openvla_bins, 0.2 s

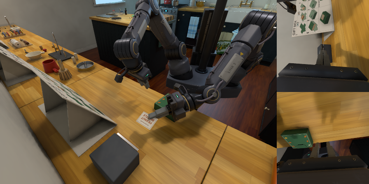R 30 -35 653, 33 52 79, -70 -43 58, 24. L 52 93 509, -93 38 1, 28 67 68, 0. Base. Camera 1374, -3 -78 -62

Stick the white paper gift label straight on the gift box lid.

130 129 126 128 128 128 56 155 109 147 140 130 127 0 128 128 128
